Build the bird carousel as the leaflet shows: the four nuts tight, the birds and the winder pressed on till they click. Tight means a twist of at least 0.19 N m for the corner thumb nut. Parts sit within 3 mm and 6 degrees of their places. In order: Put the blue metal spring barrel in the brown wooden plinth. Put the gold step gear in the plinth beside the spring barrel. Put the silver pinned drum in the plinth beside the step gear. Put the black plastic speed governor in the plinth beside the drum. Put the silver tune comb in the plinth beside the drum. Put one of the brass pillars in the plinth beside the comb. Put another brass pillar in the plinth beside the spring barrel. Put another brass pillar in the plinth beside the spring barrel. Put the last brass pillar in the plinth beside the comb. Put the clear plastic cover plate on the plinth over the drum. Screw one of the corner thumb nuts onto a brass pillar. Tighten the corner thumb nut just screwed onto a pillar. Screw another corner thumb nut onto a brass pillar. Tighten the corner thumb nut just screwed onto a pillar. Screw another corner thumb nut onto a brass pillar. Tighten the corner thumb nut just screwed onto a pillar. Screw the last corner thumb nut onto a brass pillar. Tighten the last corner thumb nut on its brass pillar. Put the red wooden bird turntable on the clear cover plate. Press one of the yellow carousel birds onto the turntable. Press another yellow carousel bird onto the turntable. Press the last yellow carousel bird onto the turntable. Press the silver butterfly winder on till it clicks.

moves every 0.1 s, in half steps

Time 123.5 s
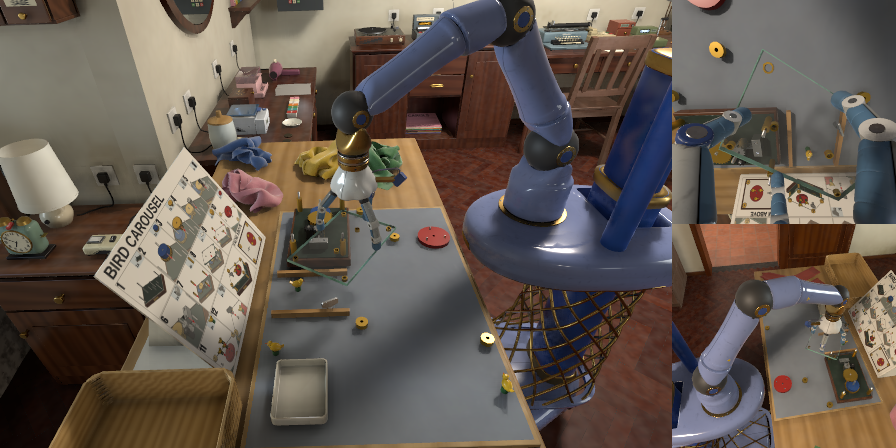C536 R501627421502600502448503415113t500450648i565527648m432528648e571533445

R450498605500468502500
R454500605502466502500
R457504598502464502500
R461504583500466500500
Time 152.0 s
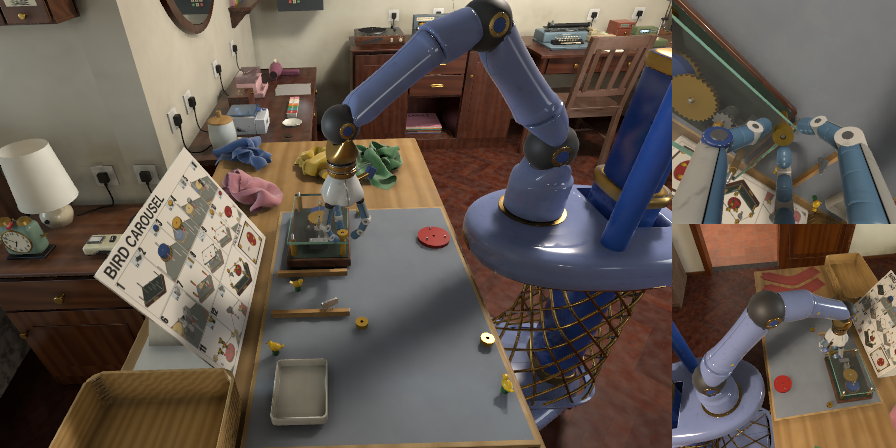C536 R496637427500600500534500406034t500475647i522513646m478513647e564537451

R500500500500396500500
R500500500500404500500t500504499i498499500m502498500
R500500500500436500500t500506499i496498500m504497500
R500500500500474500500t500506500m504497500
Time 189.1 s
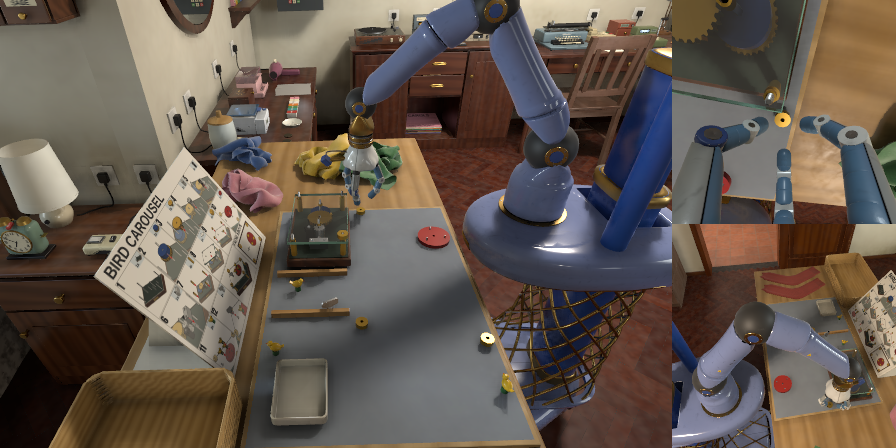C536 R510645478500600500534500594042t500471646i525514646m475514646e572532465

R502540498
R500542500
R500534500
R500522500
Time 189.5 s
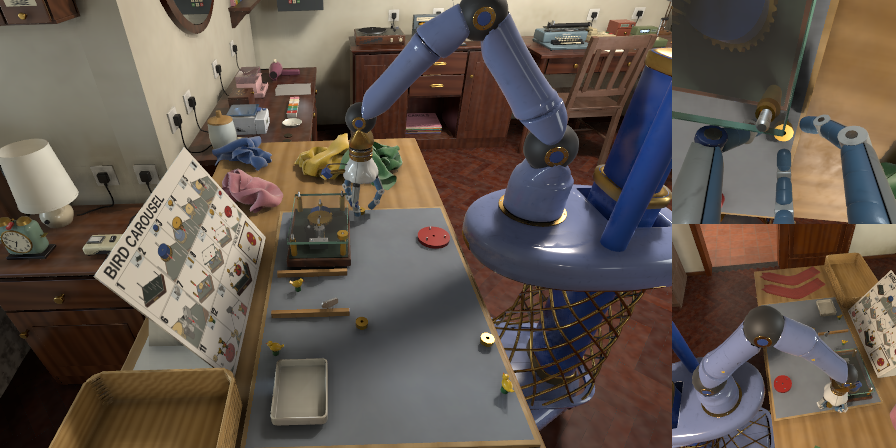C536 R510654478501600500534500594042t500471646i525514646m475515646e567535466

R502512500
hold
hold
Rt500502500i498499500m501499500
Rt500504500i496498500m503498500
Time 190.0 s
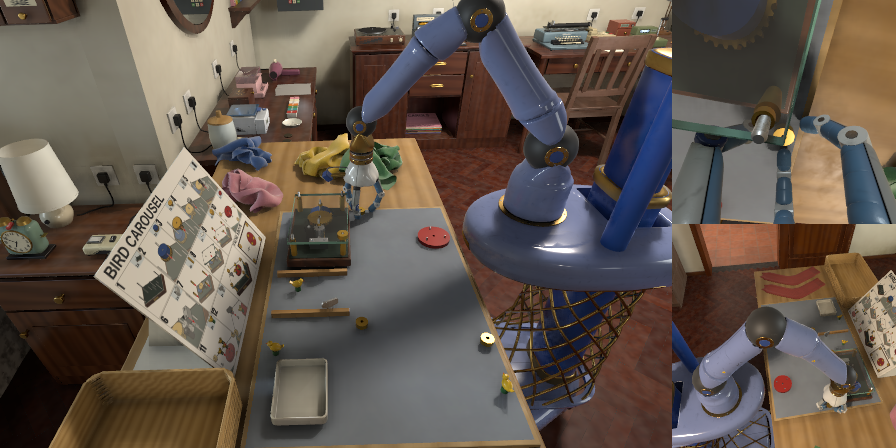C536 R510655478500600500534500594041t500472646i525514646m475514646e567535466

hold
Rt500504500i496498500m503498500
Rt500504500i496498500m503498500
Rt500504500i496498500m503498500
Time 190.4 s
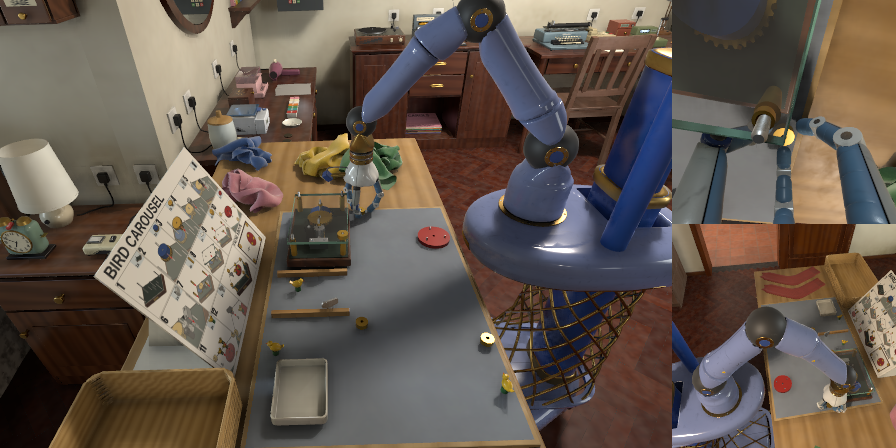C536 R510655478500600500534500594032t500477646i520512646m479512646e567535466

Rt500504500i496498500m503498500
Rt500504500i496498500m503498500
Rt500504500i496497500m503498500
Rt500504500i496497500m504498500
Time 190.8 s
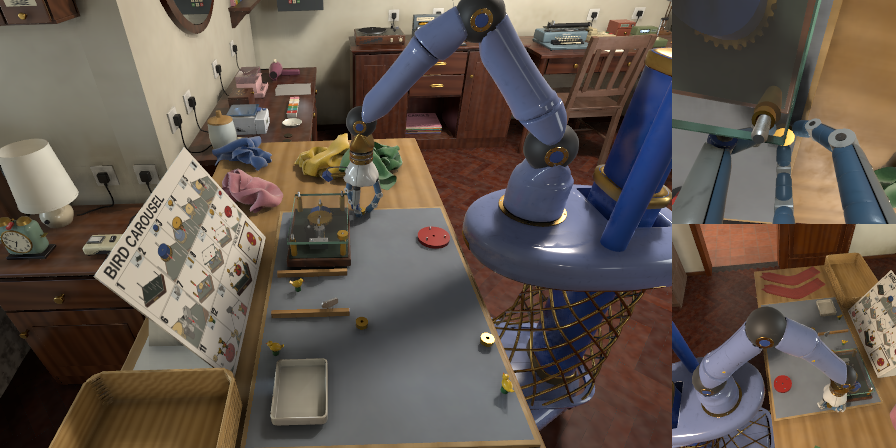C536 R510655478500600500534500594023t500481646i516510647m482510646e567535466

Rt500499500i501500500
Rt500501500i499499499m500501500
Rt500505498i493496497m505498498
Rt500509497i489493495m508495496
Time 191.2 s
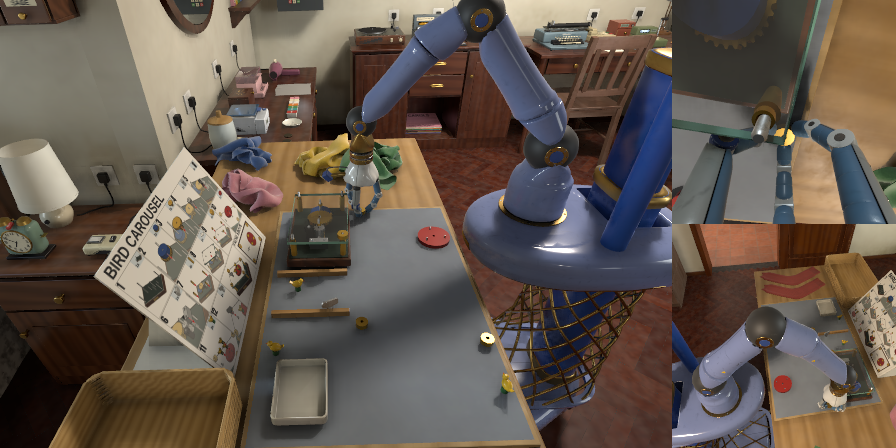C536 R510655478500600500534500594020t500482647i515509647m484510646e567535466

Rt500507497i491495496m507495497
R500498500t500508496i491494495m508494495
R500486500m508495496
R500472500t500507497
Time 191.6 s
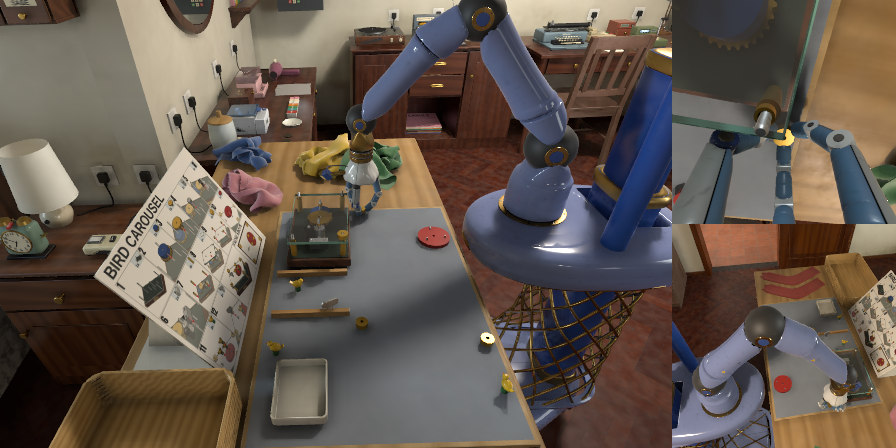C536 R510653478500600500534500594019t500483646i514509646m484509646e567535466

R500464500i491493496
R498466500
R498478500
hold
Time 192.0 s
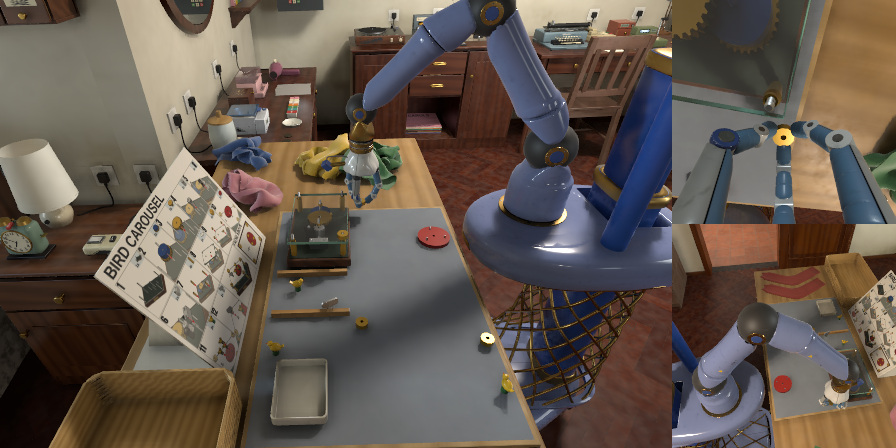C536 R510648478500600500534500594019t500482646i514509647m484509646e571532465

hold
hold
R500486500
R500470498500496500500
R495450497500486500500
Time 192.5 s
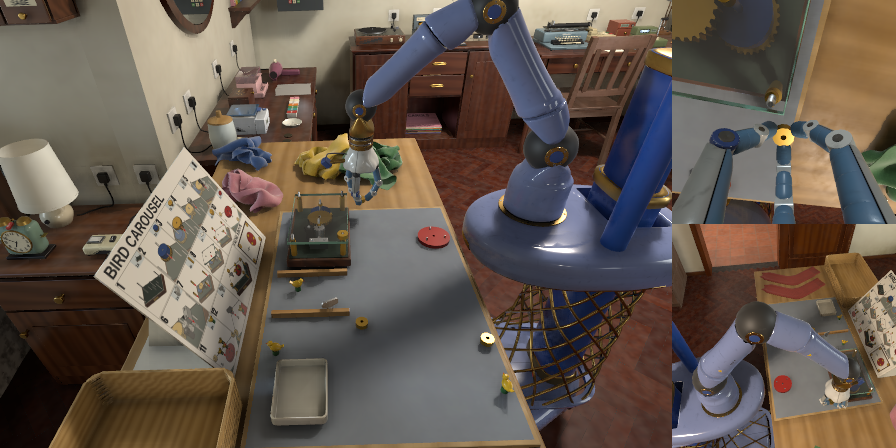C536 R510645478500600500533500594019t500482646i514509647m484509646e572531465

R487436494500474500500
R472430488500462498500
R457436485502450498500t500509496i490492494m509494496e497504509
R451462484502444498500t500510495i489491493m510493494
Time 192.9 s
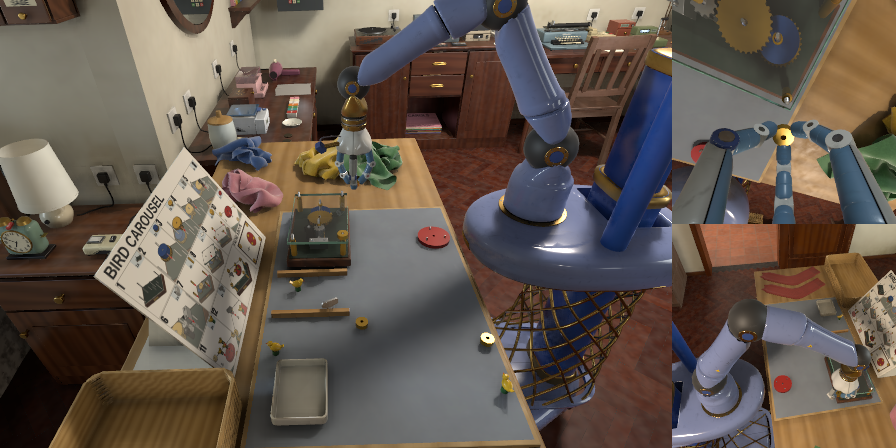C536 R504630475501600501506499600019t500483646i514509647m484509646e575530465

R455490485500446498500t500511495i488490492m511493494
R470514489500464498500
R487522494500486500500i488491493
R497516496t500509496i491492495m509494496
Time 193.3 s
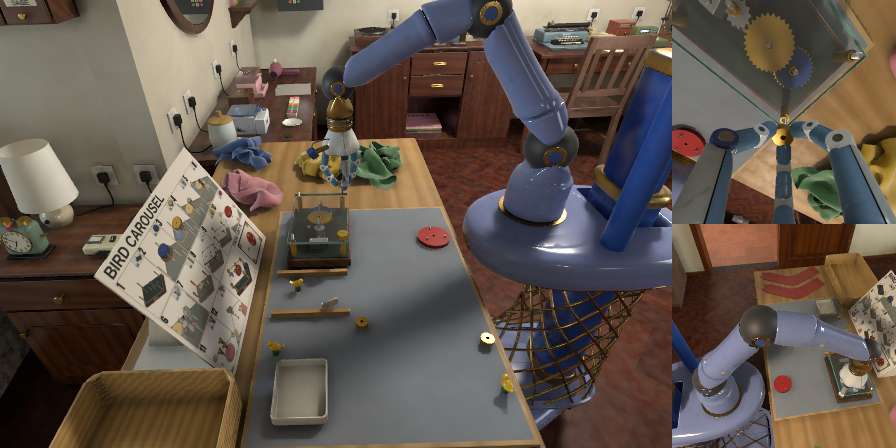C536 R497632473502600502479499598018t500482646i514508646m484509645e569534466

Rt500508497i493493496m507495497
R500500500500500500500
Rt500508496
Rt500509496
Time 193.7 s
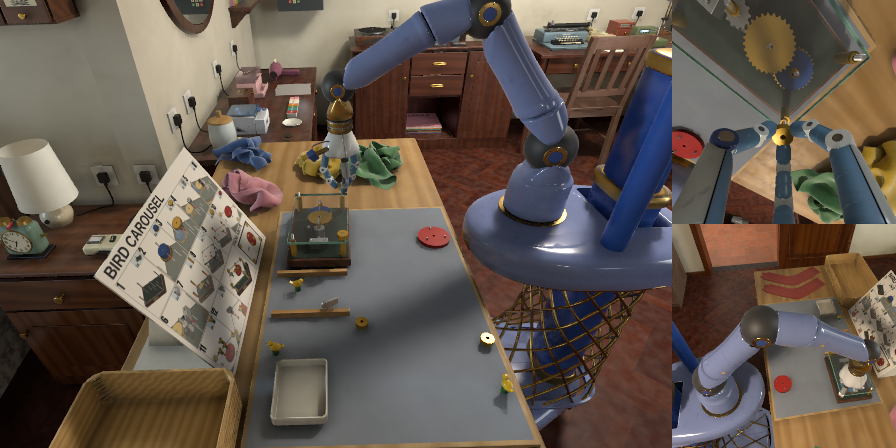C536 R497632473502600501479499598019t500482647i515508646m484508646e569534466

hold
hold
R498498502
R496498503502500498500
hold
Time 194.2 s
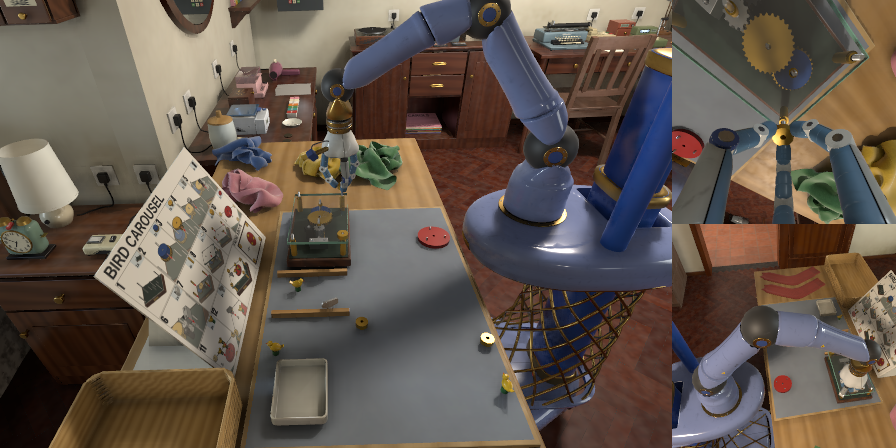C536 R497632473502600502479499598019t500482647i515508646m484509646e569534466

hold
R500500502
hold
hold
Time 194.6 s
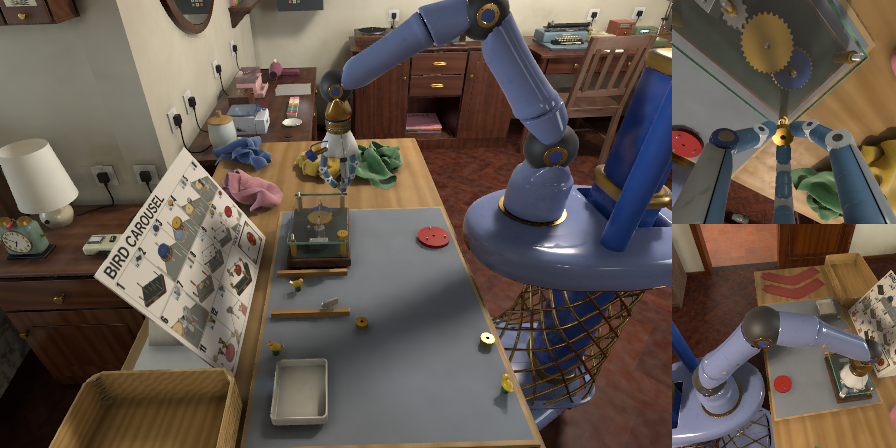C536 R497632473503600502479498598019t500482647i515508646m484509646e568534466

hold
R500500500
R500502500
R500508500
R500512500m506494497
R500514500
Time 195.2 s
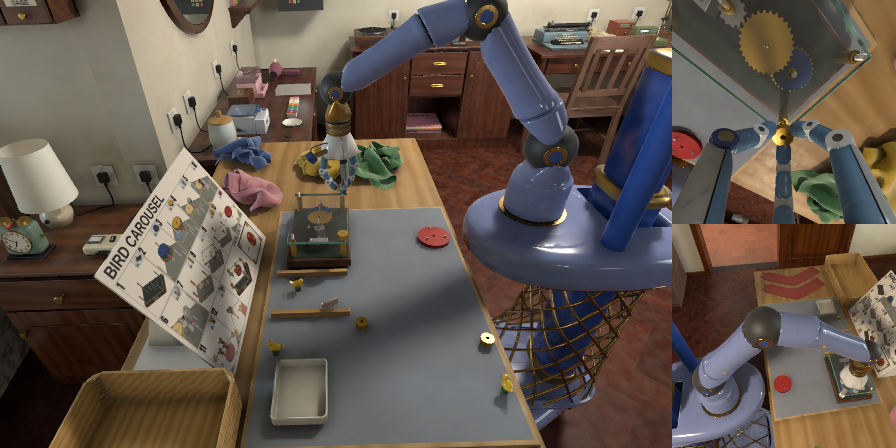C536 R497634473503600502479499598019t500482647i515508646m484508646e568535466

R500512500
R498506502
hold
R500500500
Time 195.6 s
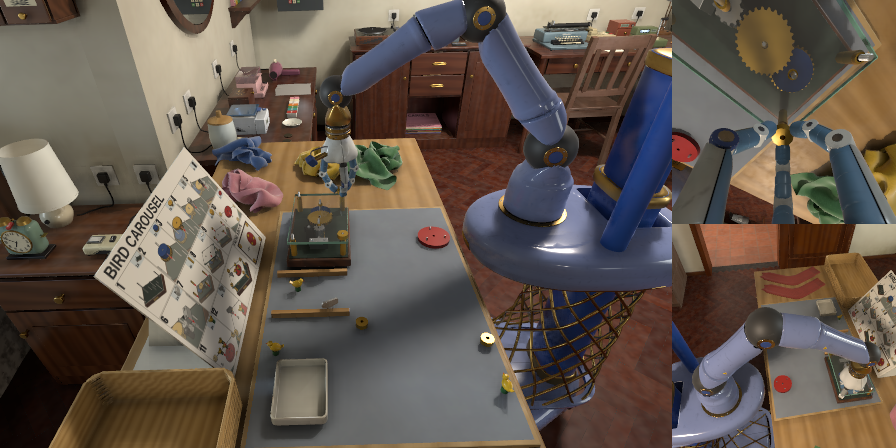C536 R496636473503600502479499598019t500482647i514508646m484508646e567535466

R500500500t500510495i492492495m509494495
Rt500509496i493493496m507495496
R500502500
R500504500502506500500i494493496
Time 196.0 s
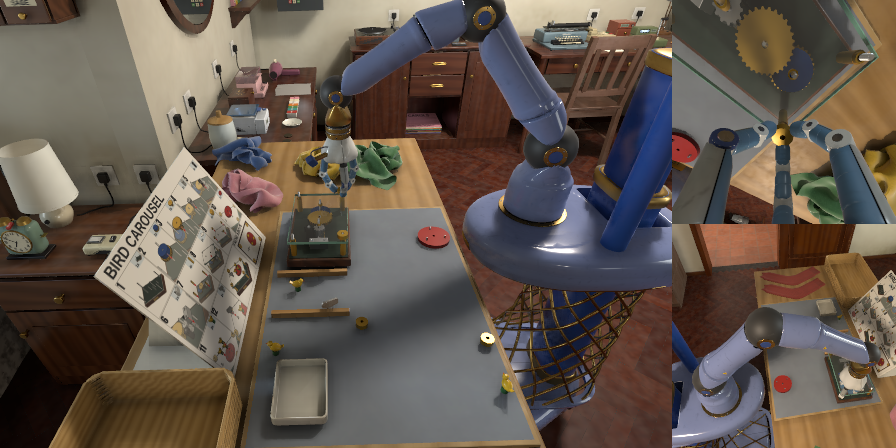C536 R497636473503600502479498598019t500482647i514508646m484508646e567535466

R500502502500544502500
R498500502501584504500
R498500502501600504500t500511495i492493495m509494495
R500500502499604504500t500512494i490492494m511493494
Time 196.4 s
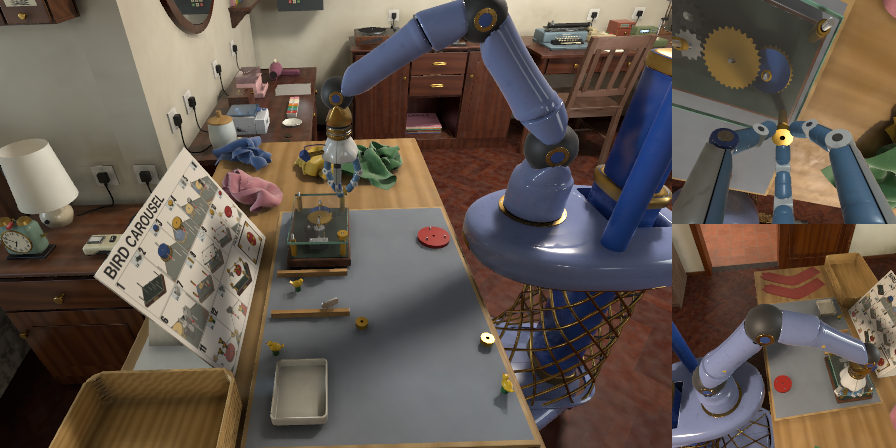C536 R497636474502600501529498596019t500482646i514508646m483508646e567535463

R500500502499606504500t500513494m511492494
R500500502498606502500i490491494
R500500502500604502500t500512495
R500500502500596500500
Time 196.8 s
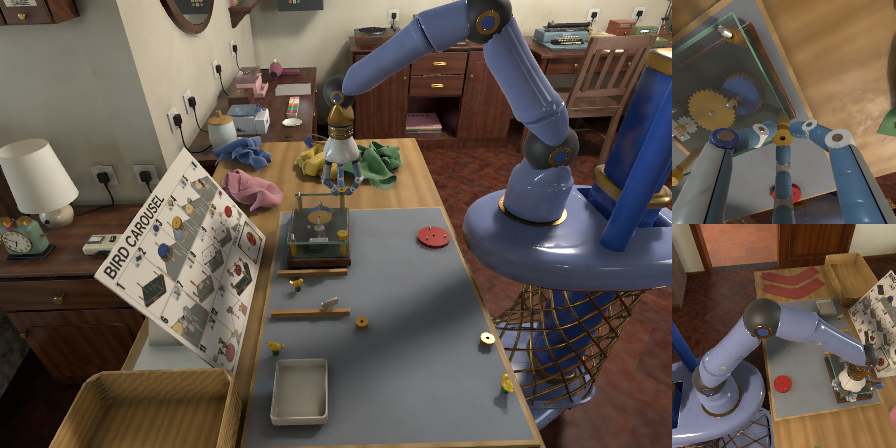C536 R497636473500600500588500547019t500482646i514508646m484508646e567535459

R498500502500562500500
R498500502500524500500
hold
hold
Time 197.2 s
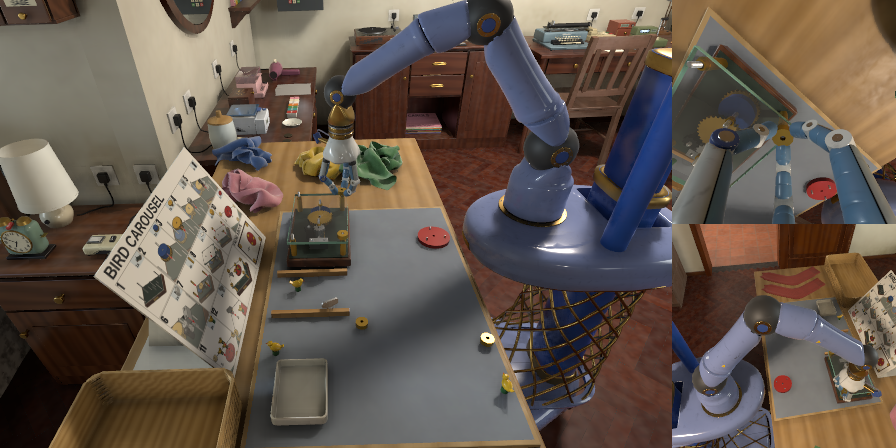C536 R497636473500600499598500520019t500483646i514508646m484509646e567535457

R498500500500496500500t500509496i493493496m509493496
R498500500500494500500t500503499i498498499m503498499
R498500502500490500500t500499500i501500500m499500500
R498500502500480500500t500498500i501500500m499501500
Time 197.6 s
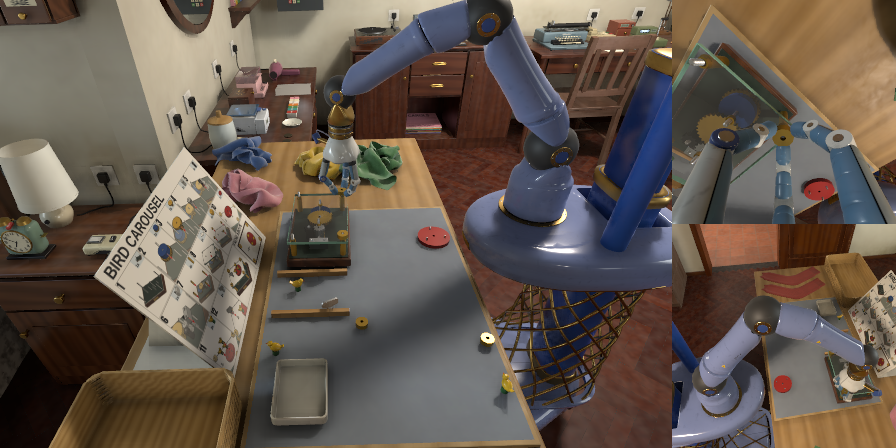C536 R497636473500600499597500524021t500482647i514509646m482509646e567535457

R500500500500446500500t500498500i502500500m499501500e503498518
R500500500502414500500t500498500i502501500m499501500
R500500500500400500500t500495500i506503500m496502500
R500500498500398500500t500495500m496503500
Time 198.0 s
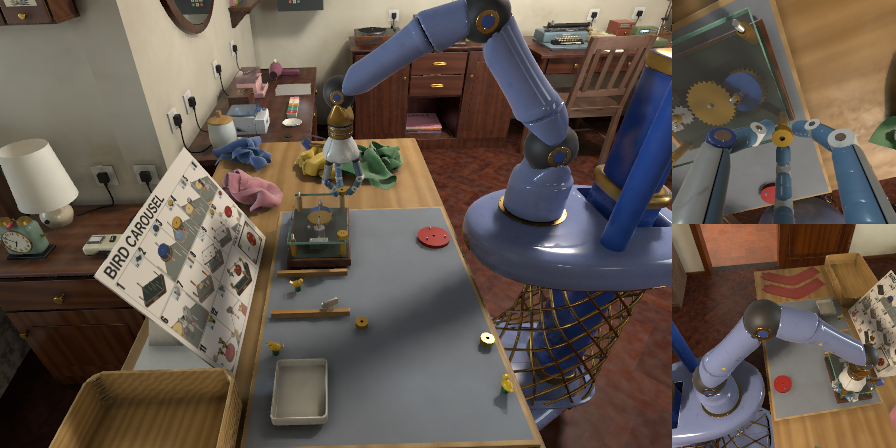C536 R497636474500600500570500572026t500479647i517510646m480510647e567535461

R500500498500398500500m497502500
R500500498500398500500m500501500
R500500500500398500500
R500500500498398500500
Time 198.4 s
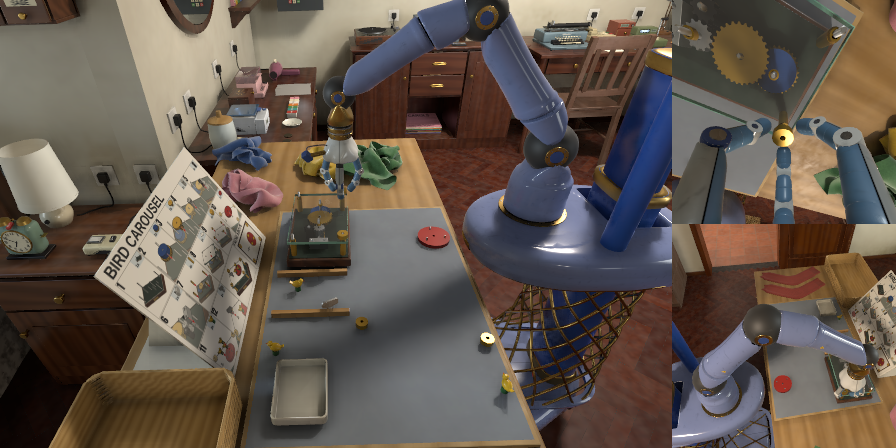C536 R497636473500600500500500600034t500475647i521512647m478512647e568535465

R500500500498398500500
R500500500500400500500e504502528
R500498500500400500500
R500498502500398500500
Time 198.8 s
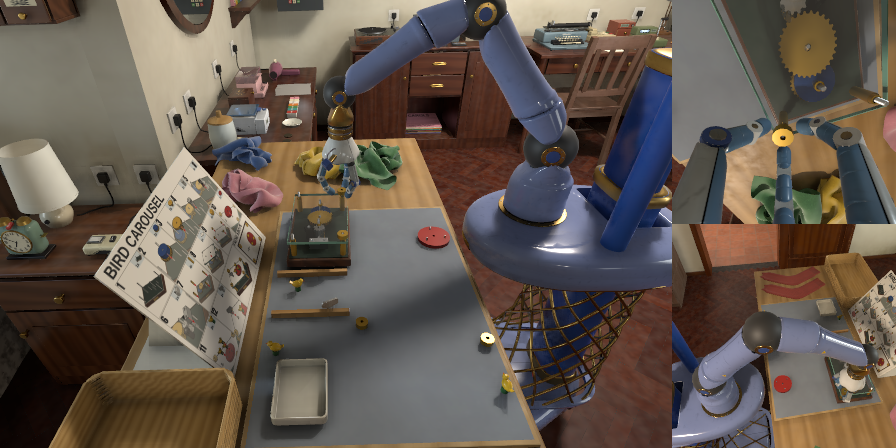C536 R497636473500600500431500572034t500475647i521512647m479512646e568535471

R500500500500398500500
R500500500500398500500
R500500500500396500500
R502500500500398500500
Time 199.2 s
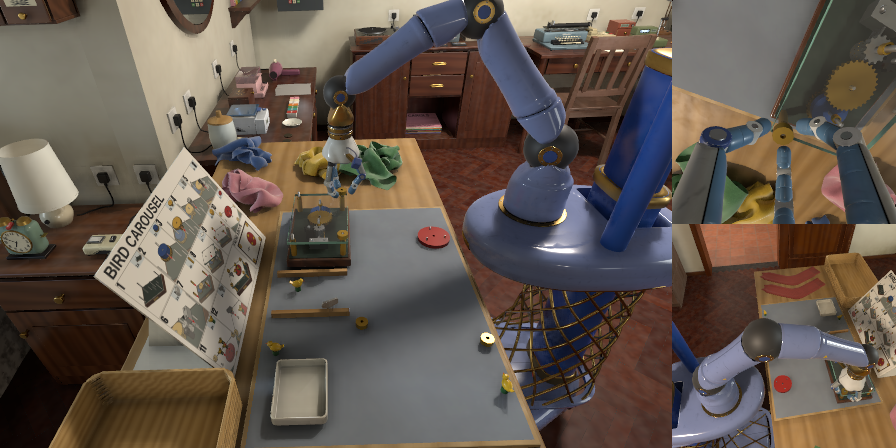C536 R496636473500600500400500503034t500475647i521512647m479512646e569536475

R502500500500398500500
R500500500500398500500e501508532
R500500500500396500500
R500500500500398500500
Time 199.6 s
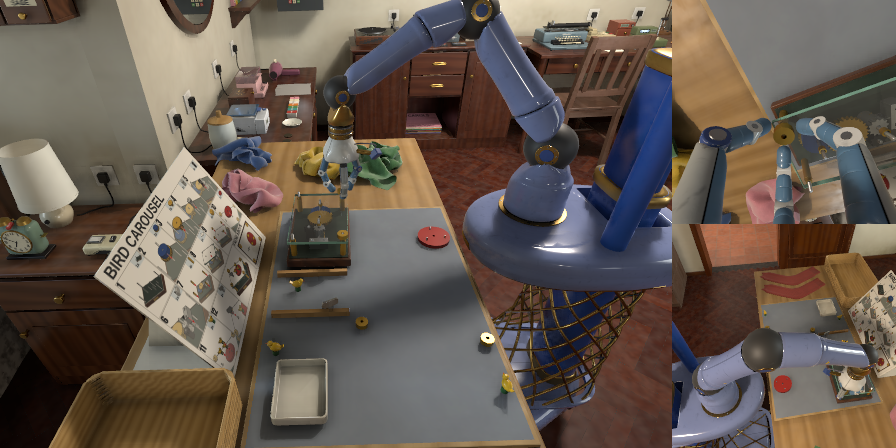C536 R497636473500600500427500432034t500475647i521512647m479512646e569537481

R500500500500400500500
R500498500500400500500
R500500500500398500500
R500500500500398500500
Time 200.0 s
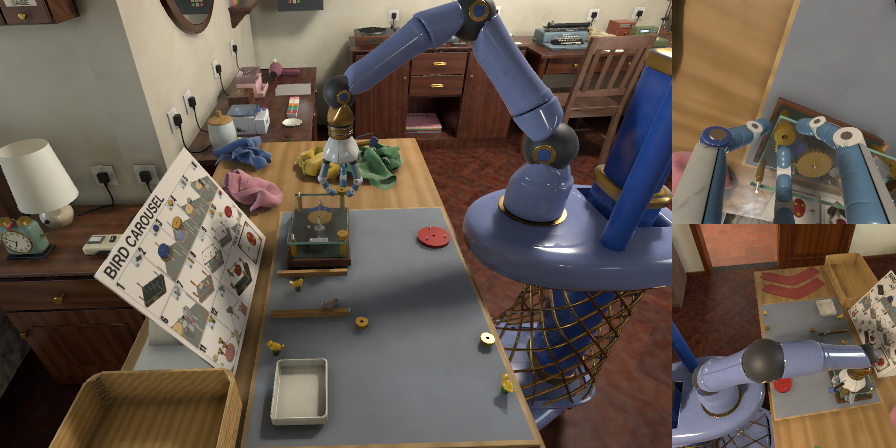C536 R497636473500600500495500400034t500475647i521512647m479512646e570539487

R500500500500398500500
R500498500500406500500t500503500i498499500m502499500e501518530
R500498500500438500500t500505500i496497500m504498500
R500500502500476500500t500505500
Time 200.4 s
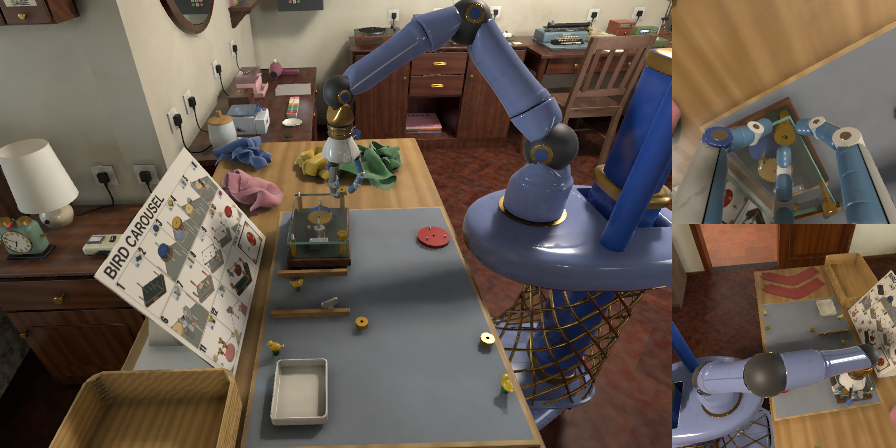C536 R497636473500600500556500417030t500477647i520512647m480512647e570543492

Rt500505500i496497500m504498500
Rt500505500i495498500m504498500
Rt500505500i495498500m504497500
Rt500501499i499499499m501499499
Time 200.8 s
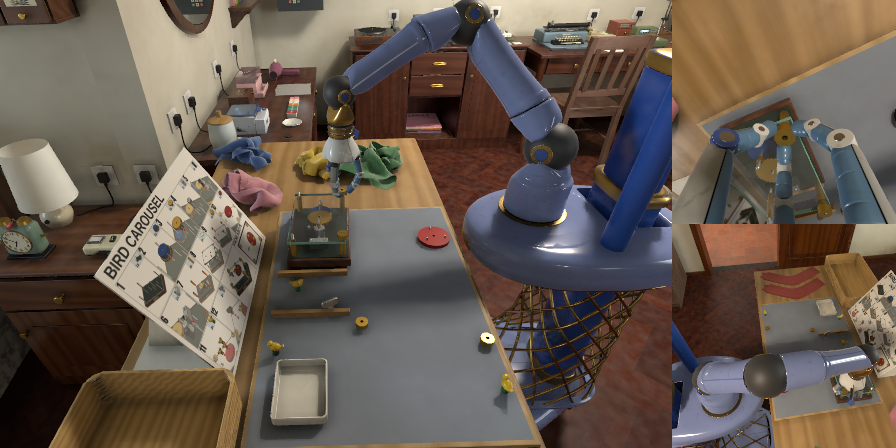C536 R497636473500600500558500418021t500482647i516509647m483510647e570543493

R500500500500508500500t500504498i494496497m506496497
R500500498500544500500t500509496i489493494m511494494
R500500498500586500500t500511495i486492492m514492493
R500500498500604500500i485494492
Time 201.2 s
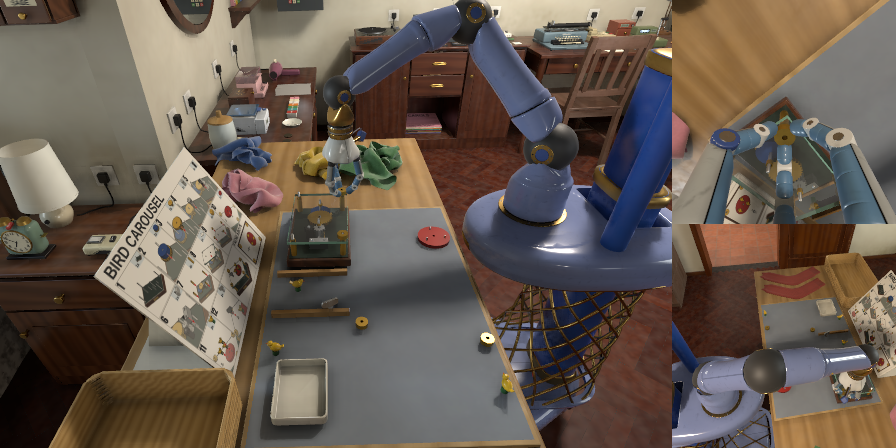C536 R497636473500600500528500404019t500483646i516507646m485510646e570541490

R500500500500608500500m511492493
R500500500500608500500i485496493
R500498500500608500500m511491494
R500498498500610500500i485496493e498490476
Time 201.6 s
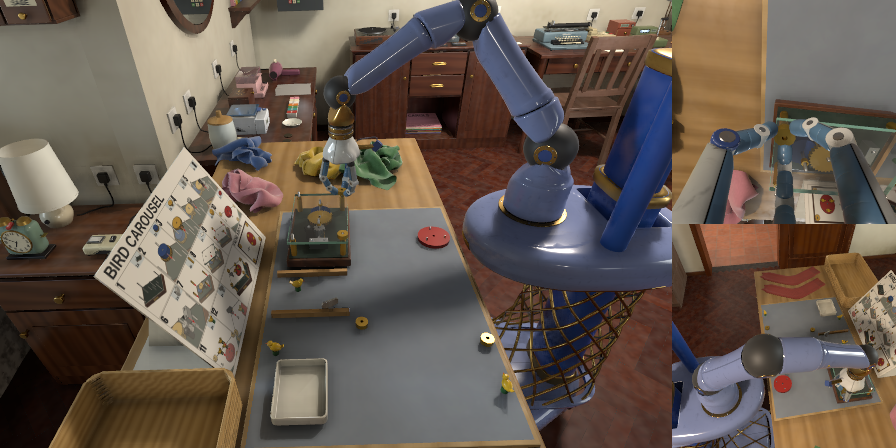C536 R497636473500600500449500414018t500483646i516507646m485510646e570538483

R498498498500608500500
R498500500500608500500
R498498500500608500500
R498498500500608500500
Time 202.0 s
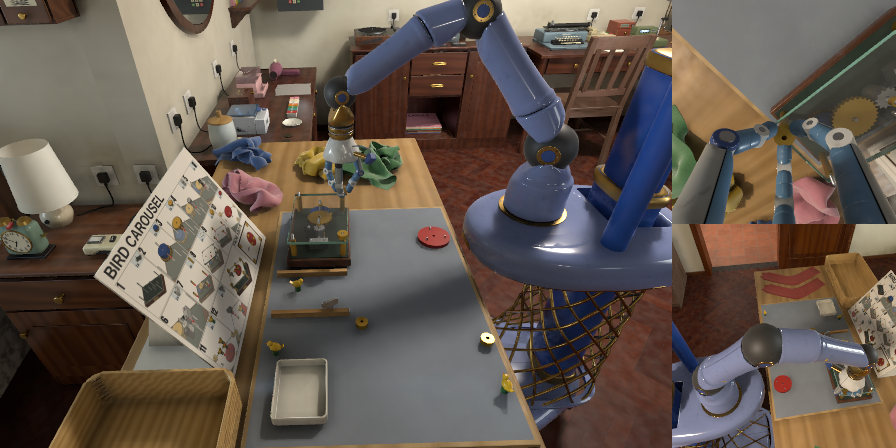C536 R497636473500600500402500479018t500483646i516507646m485509646e569536477

R498500502500608500500i485497493m511491493
R498500502500608500500
R498500502500610500500
R498500502500608500500
